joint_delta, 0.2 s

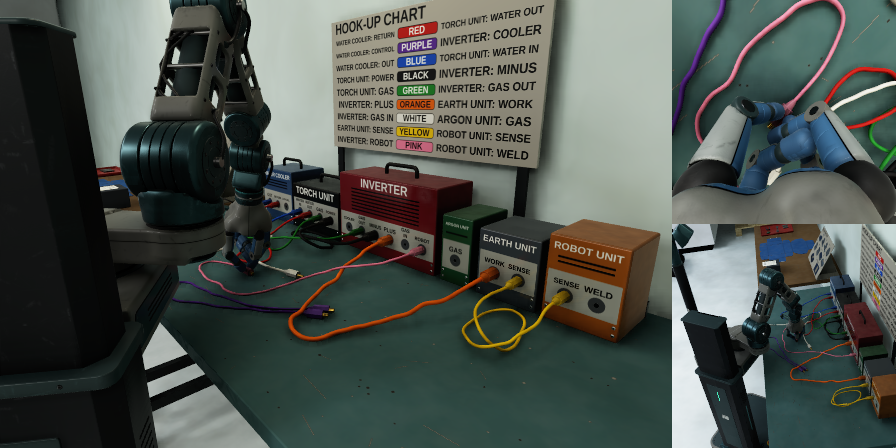R joints 106 -88 25 132 -10 15 40, 336 -210 26, 18 12 -98, 56 -83 0, 4, tips 0 -12 157, -13 0 129, 0 10 158, 23 0 97. Torso joints 598. Base. Camera -619 -305 391, 95 -11 -28, -13 -99 -2

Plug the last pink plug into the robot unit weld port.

R503497498509500496499496t500503499i500500500m500499498r501500502 B500500500
